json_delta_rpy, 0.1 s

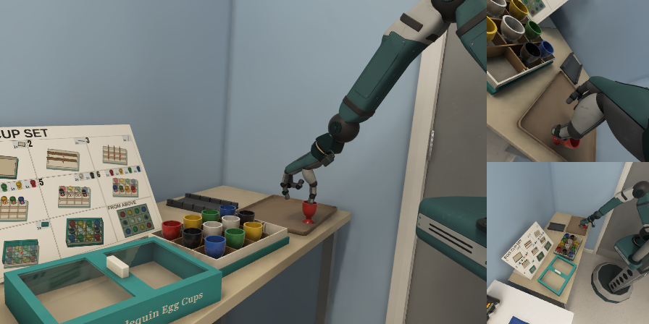R 487 325 93, 15 -12 -98, 63 78 0, 36, tips 15 12 124, 15 81 126, 7 44 74. Base. Camera -521 615 354, 98 -13 -16, -12 -99 6

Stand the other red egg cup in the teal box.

{"arm": {"position": {"x": 14.4, "y": -13.1, "z": -0.1}, "rotation": {"roll": -0.1, "pitch": -0.1, "yaw": -1.9}}}
